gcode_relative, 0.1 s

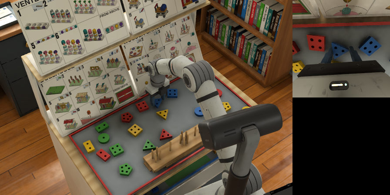R 682 57 871, 0 0 -100, 27 -96 0, 54. Base. Camera -503 559 2299, 63 -24 -74, -38 -92 -3

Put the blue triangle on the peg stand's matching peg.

G91 G1 X-6.8 Y-4.1 Z17.0 A0.0 B0.0 C3.0 S50.2
